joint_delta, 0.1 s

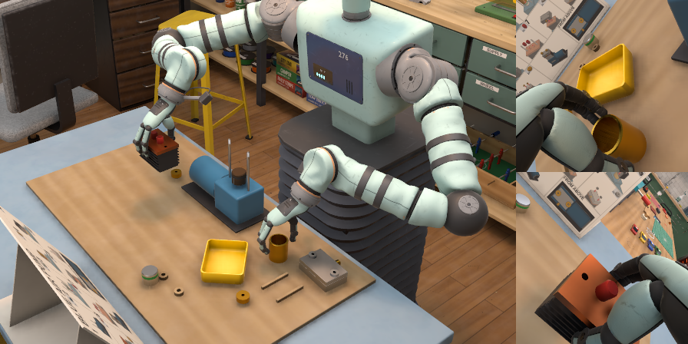R joints 65 52 -47 117 81 -112 104, 520 -143 966, 0 0 -100, 100 -1 0, 52, tips 12 7 104, 17 71 105, 3 71 105. L joints 32 56 -38 131 59 -95 83, 432 186 854, 0 0 -100, -98 19 0, 56, tips 13 -5 105, 18 -73 106, 3 -73 106. Torso joints 230. Base. Camera 1161 1010 1767, -53 -65 -55, -78 63 1

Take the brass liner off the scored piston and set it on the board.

R502501501501503498501485t504537491i500474495m500486497 L508506506508518488508501t500500500i500500500m500500500 B500500500
